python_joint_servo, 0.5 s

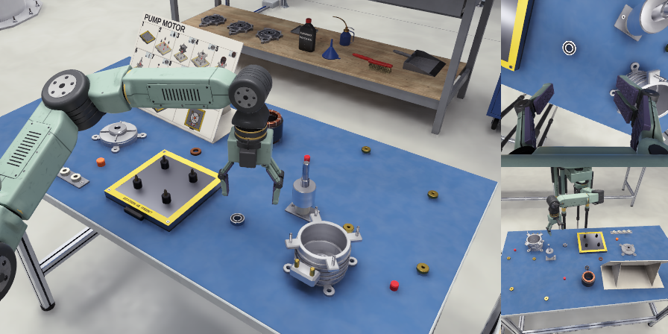R joints -3 113 83 88 67 97 -97, 607 -368 141, -1 0 -100, 18 -98 0, 95. Torso joints 618. Base. Camera -122 -608 796, 75 25 -61, 31 -95 0
arm.servo_j([-0.059, 1.967, 1.454, 1.530, 1.169, 1.698, -1.696])
arm.gripper.move(0.095)
torso.move(0.618)
base.move(0.000, 0.000, 0.000)

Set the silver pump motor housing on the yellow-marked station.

arm.servo_j([0.303, 1.998, 1.624, 1.195, 1.154, 1.672, -2.444])
arm.gripper.move(0.118)
